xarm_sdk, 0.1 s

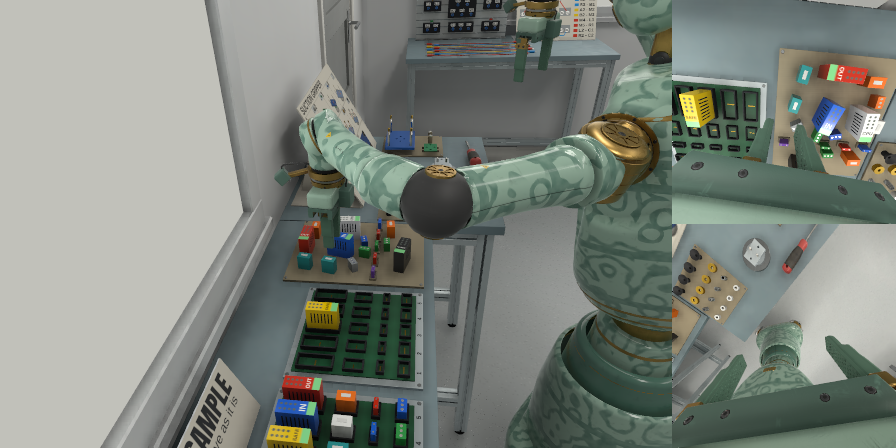R 393 -123 304, 0 0 -100, 0 -100 0, 110. L 479 468 101, 0 0 -100, 47 -88 0, 30. Base. Camera -103 999 621, 62 -58 -53, -71 -70 -6
right.set_servo_cartesian([392.7, -122.6, 303.7, 179.9, 0.1, 0.0])
right.set_gripper_position(850)
left.set_servo_cartesian([478.7, 467.7, 101.2, -179.9, 0.0, 28.1])
left.set_gripper_position(231)
base.move(0.0, 0.0, 0.0)

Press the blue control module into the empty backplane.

right.set_servo_cartesian([392.9, -122.4, 304.1, 180.0, 0.1, 0.0])
left.set_servo_cartesian([509.8, 427.0, 91.6, -180.2, -0.3, 25.1])
base.move(0.1, 0.2, 0.0)
